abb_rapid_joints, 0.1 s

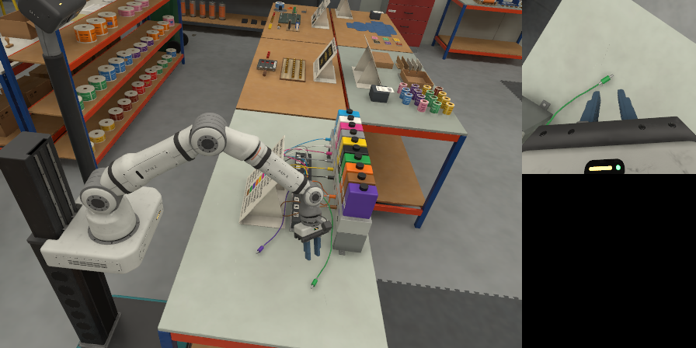R joints -6 50 78 -27 46 77, 741 -8 129, 17 -31 -93, -81 -58 5, 29. Torso joints 604. Base. Camera 568 -785 1066, -2 78 -62, 99 8 7
MoveAbsJ [-5.5,50.5,78.1,-27.2,46.1,77.4], vmax, fine, tool0;
g_MoveTo 29.0;
Set_torso [603.7];
Set_base [0.0,0.0,0.0];

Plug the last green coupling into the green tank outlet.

MoveAbsJ [-6.1,52.2,76.1,-31.5,48.4,89.2], vmax, fine, tool0;
Set_base [0.2,0.0,0.0];
